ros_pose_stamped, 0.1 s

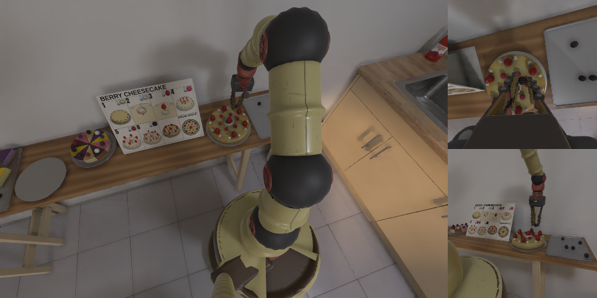R 588 -230 139, 15 6 -99, -36 -93 -11, 21. Base. Camera 35 156 865, 43 -24 -87, -49 -87 0
pose: {position: {x: 0.5884, y: -0.2301, z: 0.1389}, orientation: {x: -0.980, y: 0.185, z: -0.068, w: 0.041}}
gripper: {position: 0.0210}
base: {forward: 0.0000, left: 0.0000, turn_left: 0.000}

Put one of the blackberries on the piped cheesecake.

pose: {position: {x: 0.5845, y: -0.1728, z: 0.1392}, orientation: {x: -0.980, y: 0.184, z: -0.066, w: 0.046}}
gripper: {position: 0.0167}
base: {forward: -0.0001, left: -0.0002, turn_left: 0.000}
